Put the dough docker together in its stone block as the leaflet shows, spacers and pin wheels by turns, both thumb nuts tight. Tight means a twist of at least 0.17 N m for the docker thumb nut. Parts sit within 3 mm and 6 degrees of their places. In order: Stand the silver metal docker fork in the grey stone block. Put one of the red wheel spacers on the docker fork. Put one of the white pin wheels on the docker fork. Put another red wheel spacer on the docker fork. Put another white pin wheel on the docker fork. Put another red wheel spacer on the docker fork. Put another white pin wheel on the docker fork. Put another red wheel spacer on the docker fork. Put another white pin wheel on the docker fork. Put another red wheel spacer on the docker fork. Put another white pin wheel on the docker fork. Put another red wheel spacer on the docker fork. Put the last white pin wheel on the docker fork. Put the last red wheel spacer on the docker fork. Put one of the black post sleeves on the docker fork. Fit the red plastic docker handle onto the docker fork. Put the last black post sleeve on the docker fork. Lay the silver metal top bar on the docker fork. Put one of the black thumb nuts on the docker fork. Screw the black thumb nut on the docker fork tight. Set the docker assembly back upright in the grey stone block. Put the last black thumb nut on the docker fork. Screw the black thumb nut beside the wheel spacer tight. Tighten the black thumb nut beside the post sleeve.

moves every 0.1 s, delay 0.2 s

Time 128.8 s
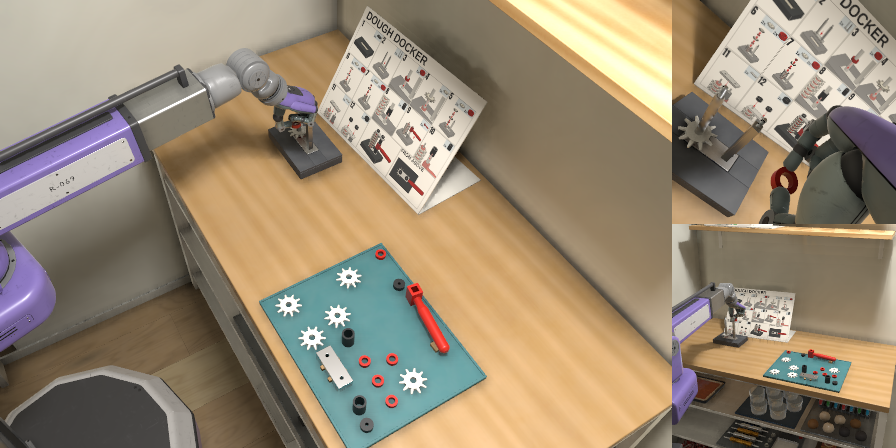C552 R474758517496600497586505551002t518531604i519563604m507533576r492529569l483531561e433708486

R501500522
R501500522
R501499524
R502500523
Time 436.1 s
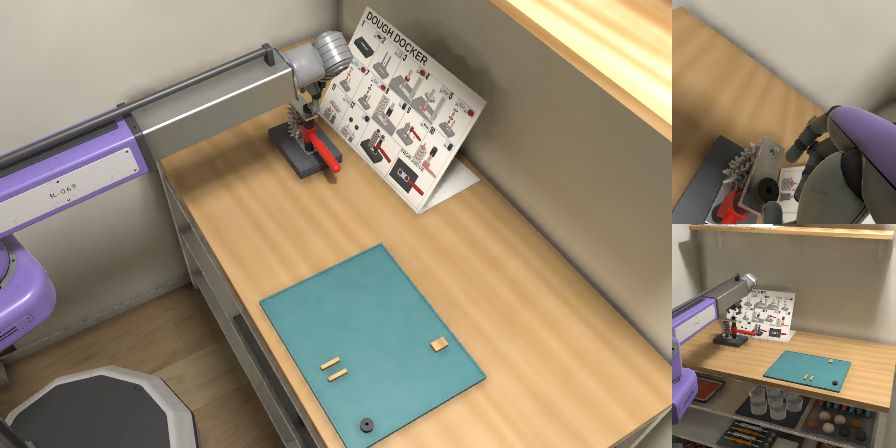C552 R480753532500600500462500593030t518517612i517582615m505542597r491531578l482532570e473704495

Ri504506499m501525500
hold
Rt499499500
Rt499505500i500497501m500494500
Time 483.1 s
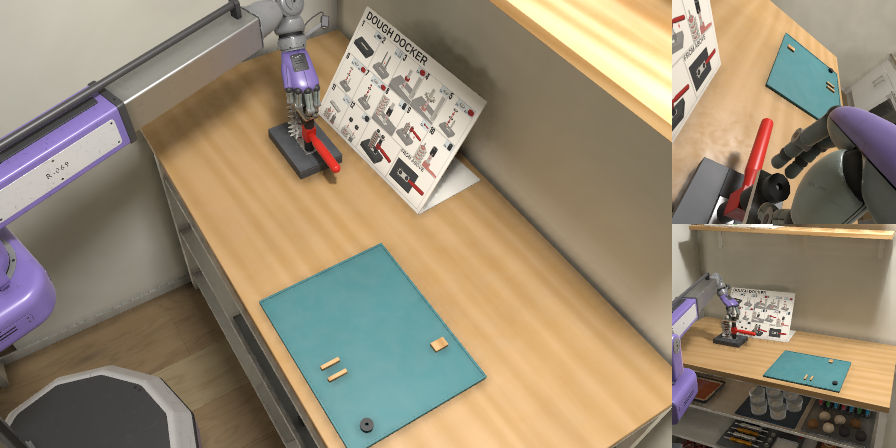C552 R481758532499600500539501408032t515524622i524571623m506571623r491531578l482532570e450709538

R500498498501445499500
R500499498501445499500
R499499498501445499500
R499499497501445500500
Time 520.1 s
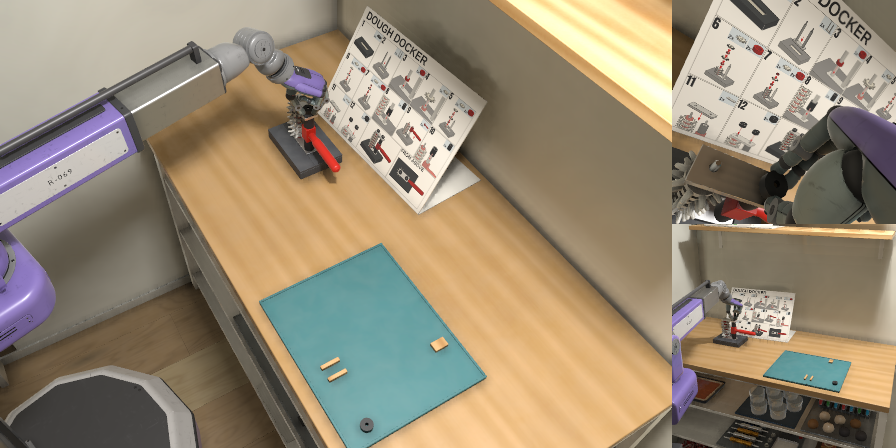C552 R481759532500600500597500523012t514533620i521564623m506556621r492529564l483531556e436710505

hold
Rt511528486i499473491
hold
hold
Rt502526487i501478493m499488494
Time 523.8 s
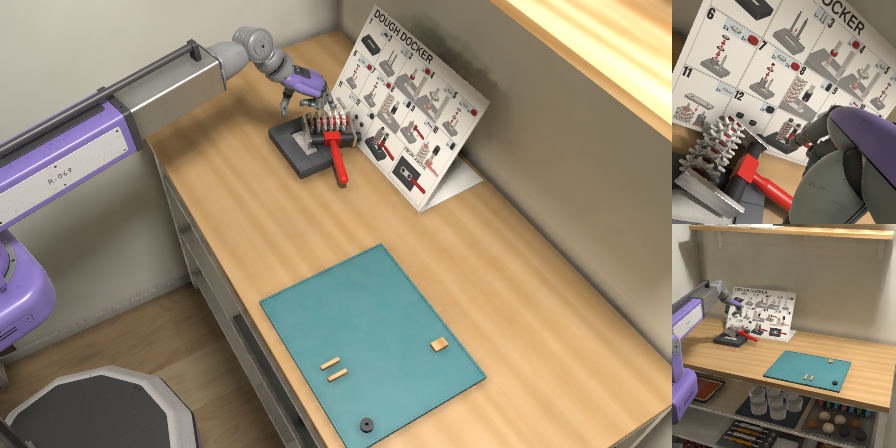C552 R481759532500600500598500519063t516491622i515603619m506536588r491531577l482532568e436710506

R507501501500484497500l500500501
R507502502500483497500r500500499
R507502502500482496500
R507502502500482496500
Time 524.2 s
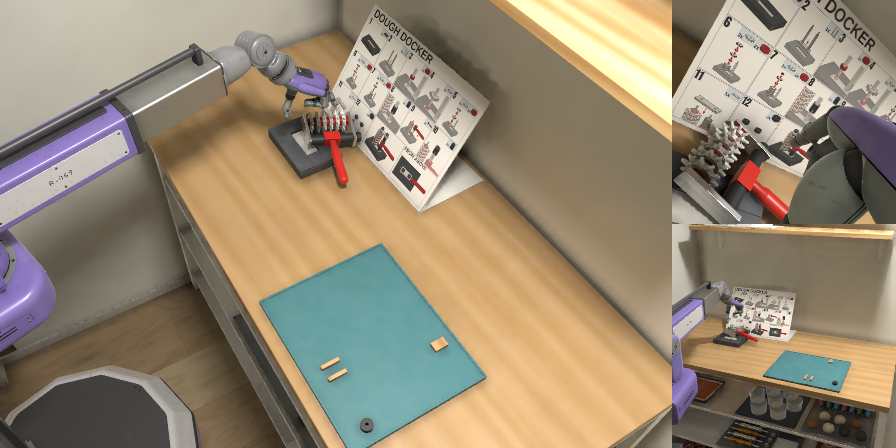C552 R483760533503600500594497533064t515490622i515604618m506536587r491532579l482533570e437711503

R507502503501482496500
R506502503501483496500
R507502503500482496500
R507501502500483496500
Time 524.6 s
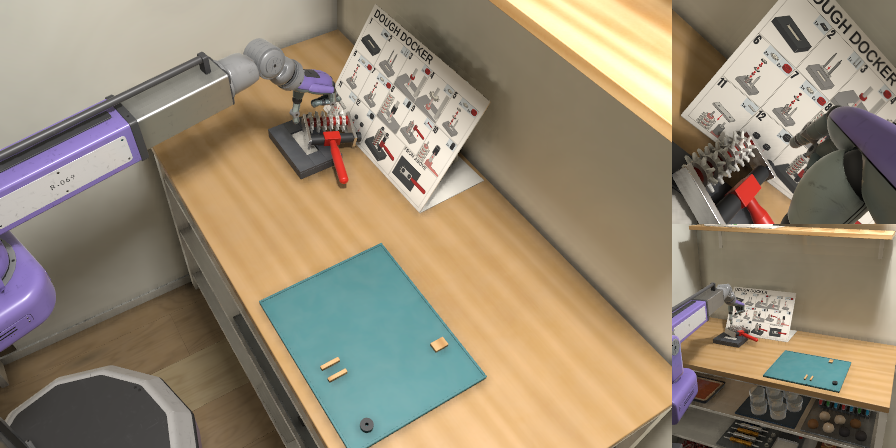C552 R486761535508600501583493555064t515490622i515604618m506536587r491532578l482532570e441713499

R507501502501482496500
R506502502501482496500
R507502502500482496500
R506502502500483497500
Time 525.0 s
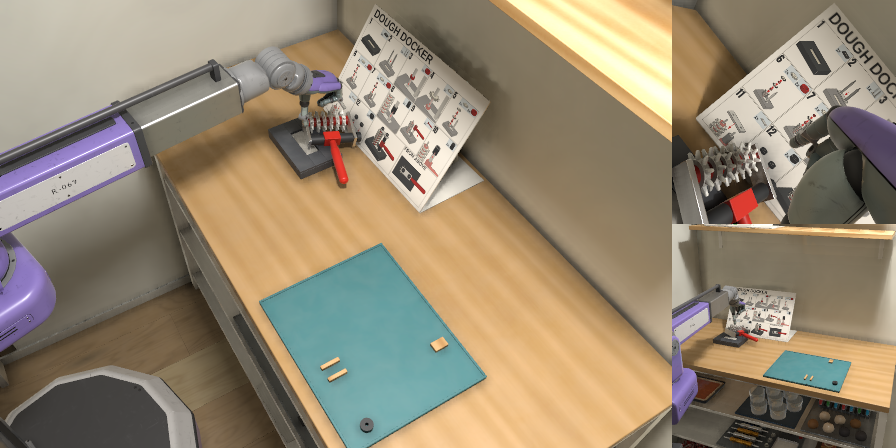C552 R489762536514599504566488574064t515490622i515604618m506536587r491532578l482532570e446715496

R507502502500483497500
R507502502501482496500
R507502502501482496500
R507502502500482496500
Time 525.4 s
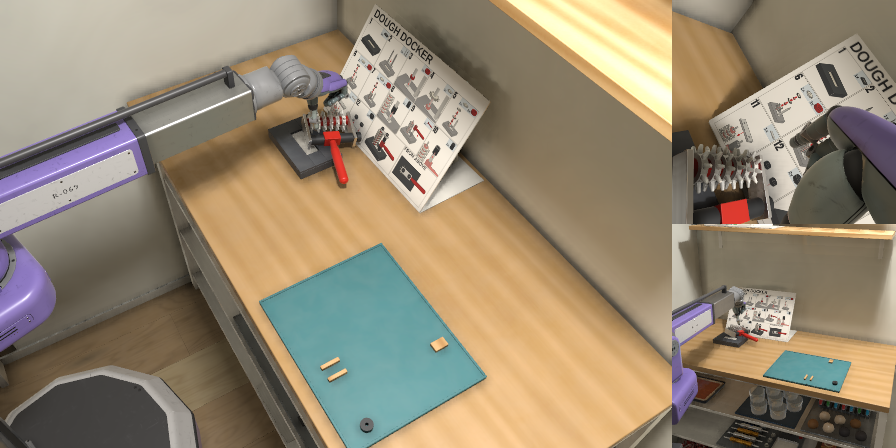C552 R492763538517598507545486588064t515490622i515604618m506536587r491532578l482532570e453717493

R508502502500483496500
R507502502500483497500
R507502502500482497500
R507501502500482496500
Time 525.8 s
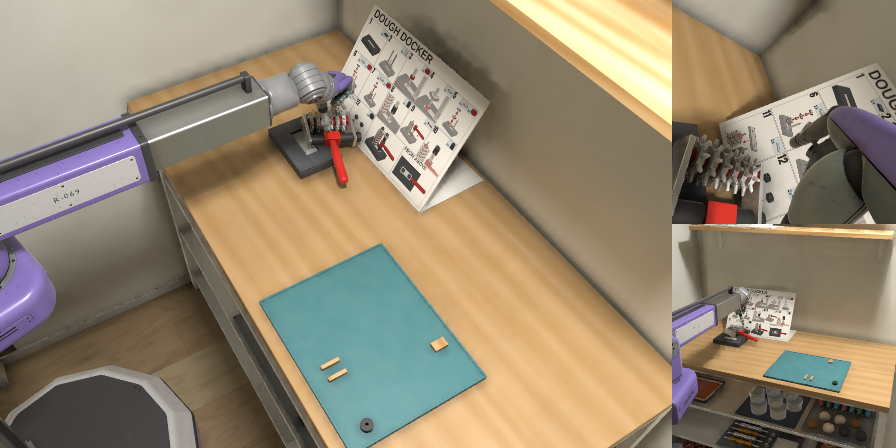C552 R495764539521597512521484596064t515490622i515604618m506536587r491532578l482532570e461719492

R507502502500483496500
R507502502500484497500
R507504502500487498500
R506505502500490498500
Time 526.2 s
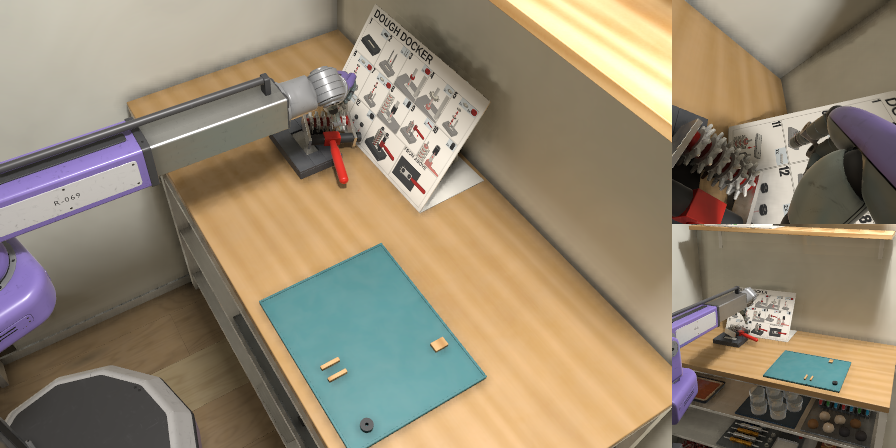C552 R498766541522596517495483598064t515490622i515604618m506536587r491532578l482532570e470721492

R503507501500494499500
R502508501
R501509501
R502510501
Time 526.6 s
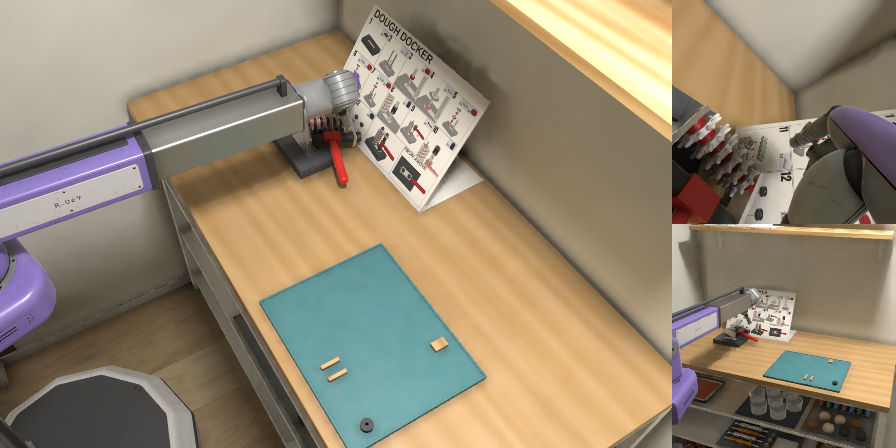C552 R501768542522595520480484597064t515490622i515604618m506536587r491532578l482532570e477723493

R502510501
R502510501
R502510502
R502510502
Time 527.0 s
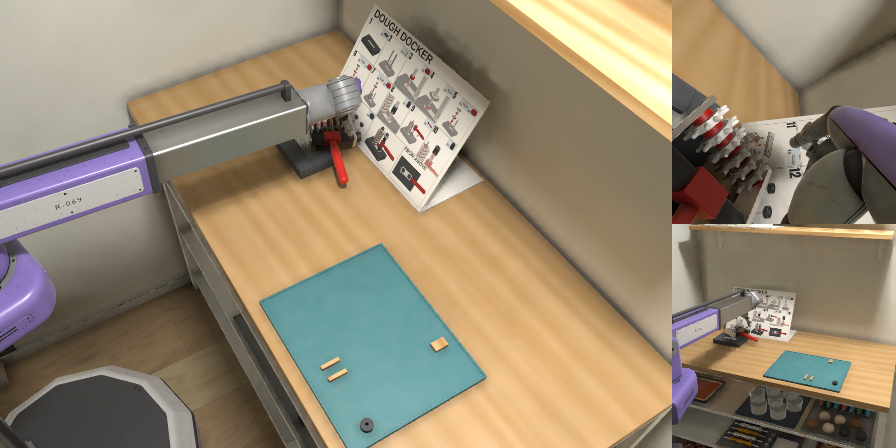C552 R502772543522595520480484597064t515490622i515604618m506536587r491532578l482532570e478727494

R502509502
R502507501
R501504501
hold
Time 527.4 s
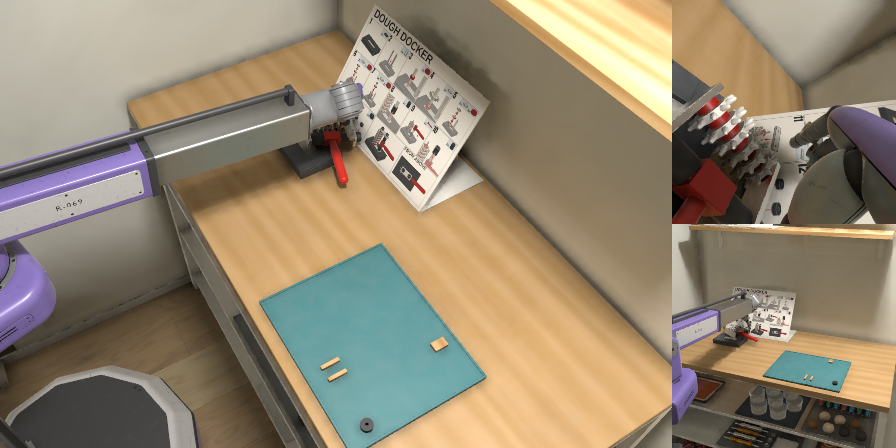C552 R503777544522595520480484597064t515490622i515604618m506536587r491532578l482532570e479731495

R499499499
hold
hold
R500502500
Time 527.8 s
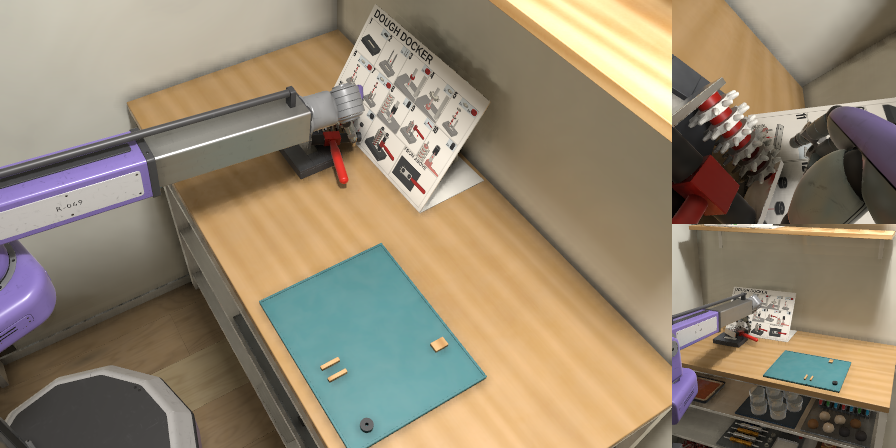C552 R503778545522595520480484597064t515490622i515604618m506536587r491532578l482532570e480732495

R501505500
R501507501
R501507501
R501507502
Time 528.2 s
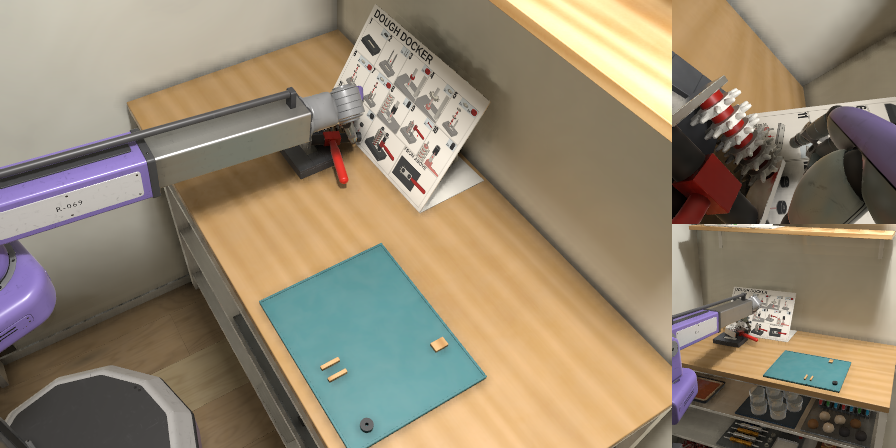C552 R503780545522595520480484597064t515490622i515604618m506536587r491532578l482532570e480733495

R501506501
R501507501
R501507501
R501507501
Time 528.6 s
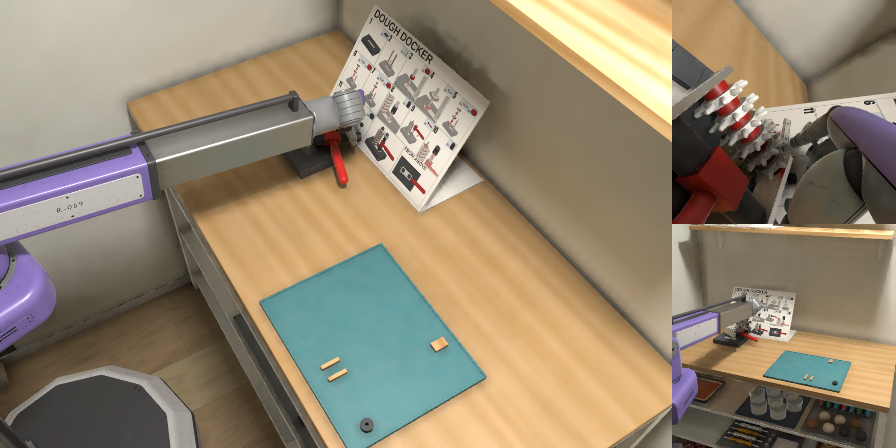C552 R504783546522595520480484597064t515490622i515604618m506536587r491532578l482532570e481736496

R501506500
R501504500
R500502499i501498501
hold
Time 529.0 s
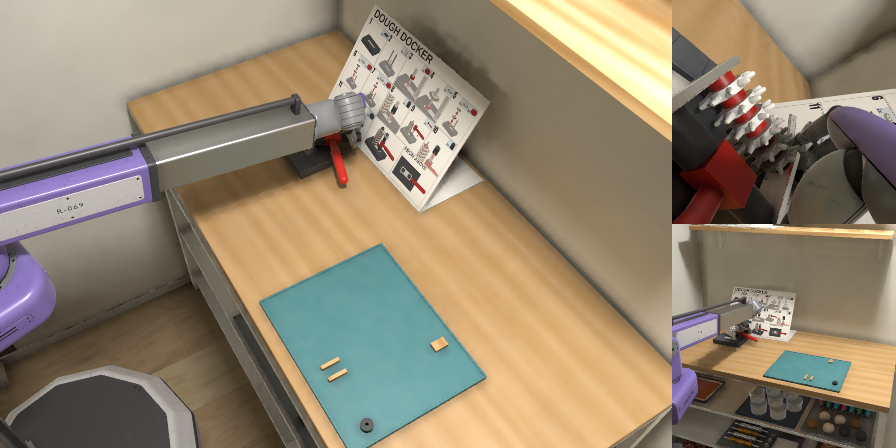C552 R504786546522595521480484597065t515490622i515605618m506536587r491532578l482532571e481738497

hold
hold
Ri501498501
hold
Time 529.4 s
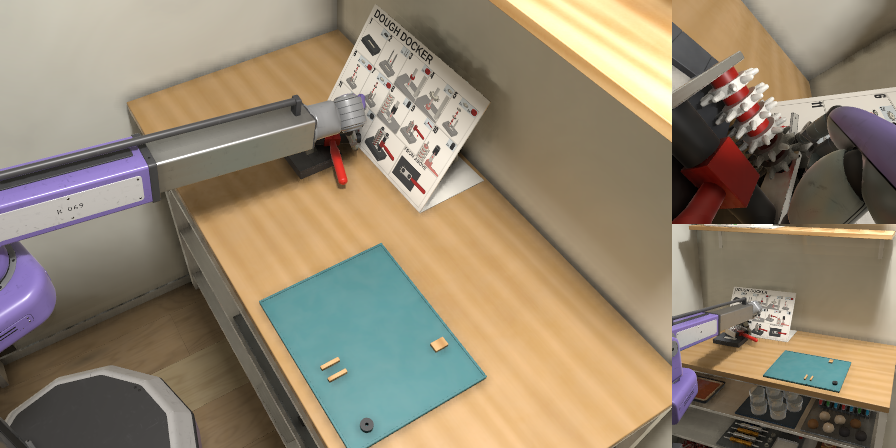C552 R505787546522595521480484597065t515490622i515604618m506536587r491532578l481532570e481739497

hold
hold
hold
R500499499t500501500i500499501
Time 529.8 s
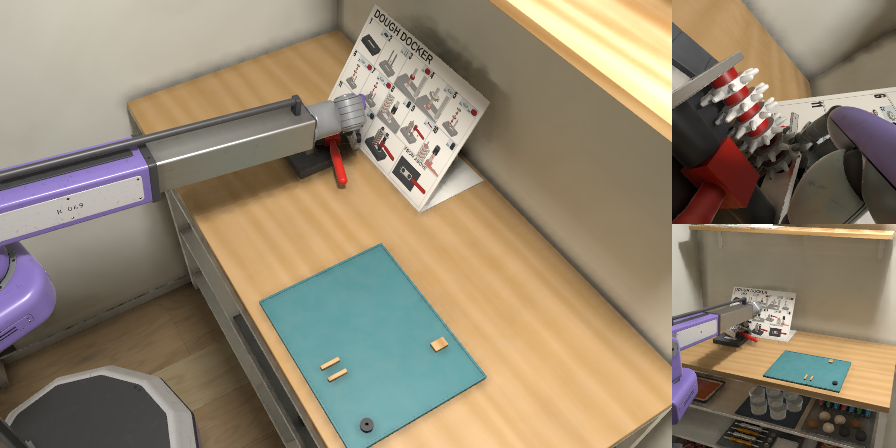C552 R505787546522595520480484597065t515490622i516604618m506536587r491532578l482532571e481739497

R501500499499500499500t500509502i500492503m500500499r500499499l500500499
R501500499498500499500t500520502i500481504m500498496r500499496l501499497
R501500499498500499500t501531501i501471504m500498496r500499496l501499496
R500499499t500496498i501503499m500501501r500500501l501500501
R499499499499500500500i501507498
Ri500508498
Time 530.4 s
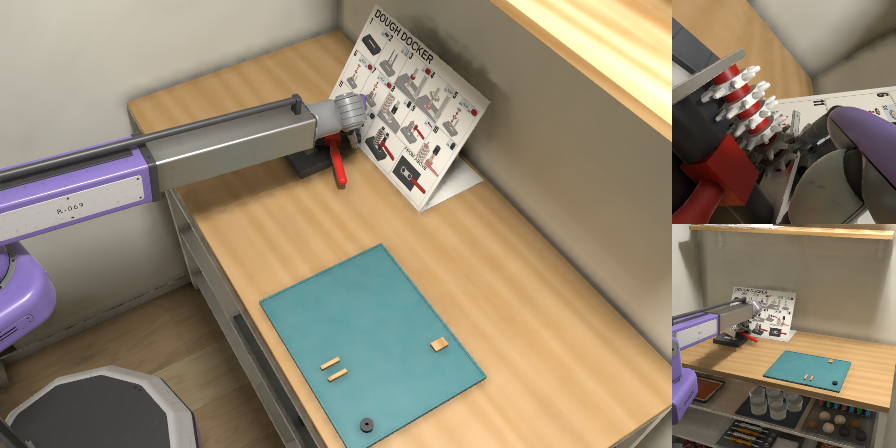C552 R505787546523596519480486597051t515499624i515595621m506535584r491531576l482532568e481739498

hold
Rt500499500i499500500
hold
R500499499499500501500
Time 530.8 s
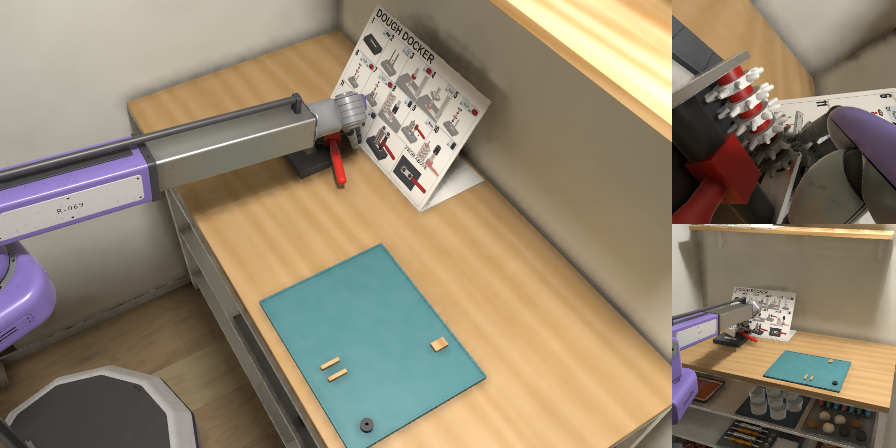C552 R505787546523596518480487597061t515493622i516602619m506537587r491531578l482532570e481738498

R501499499498501503500
R501498499498501504500
R501498500497501505500
R501498500497501505500
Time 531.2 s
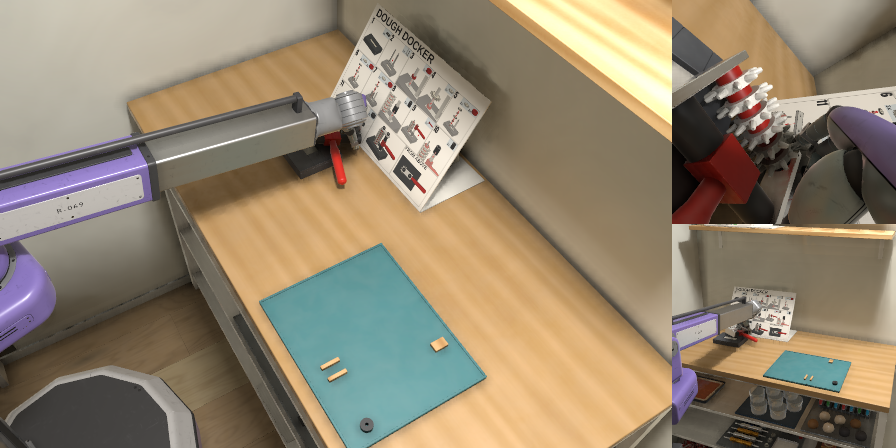C552 R505787546521596516481488597061t515493622i515601619m506537587r491531578l482532570e482738498

R501498500497501504500
R500498499498500504500
R499499499498500503500
hold
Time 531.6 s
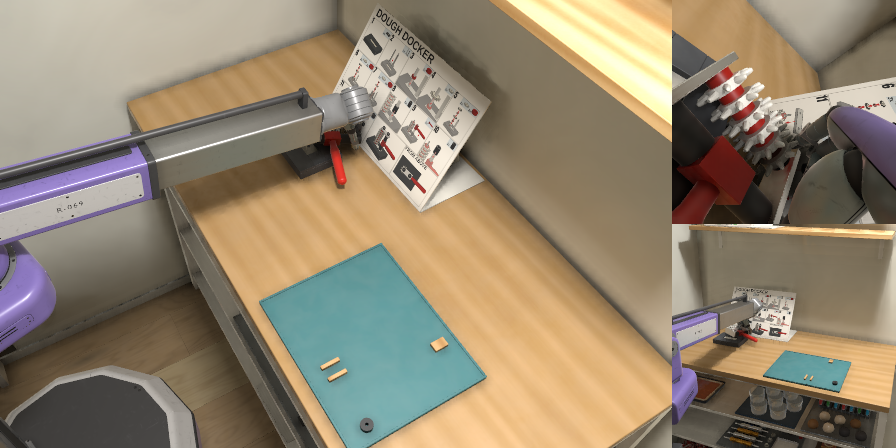C552 R506787546515598512483491598061t515493622i515601619m506537587r491531578l482532570e485737500

hold
Rt500501500
R500499499t500505500i500497501
Rt500506500i500496501
